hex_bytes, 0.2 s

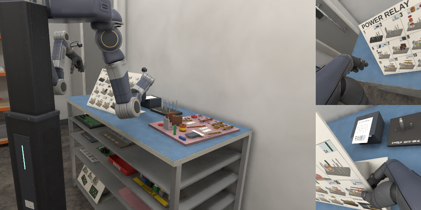R -157 305 1370, -82 43 38, 57 51 65, 0, tips 15 38 124, 24 50 125, 6 51 124, -10 42 56, -22 42 51. L -521 162 1439, 0 100 0, -25 0 -97, 96, tips 15 12 123, 21 -106 124, 4 -106 125, -13 -107 122, -28 -104 102. Base. Camera 428, 1 25 97, 100 -4 0

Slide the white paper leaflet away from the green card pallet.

8357FE84C800800800FFF800800800800800800800800800800800800800800800800800800800800800000800800800800800800800800800800800800800800800800800800
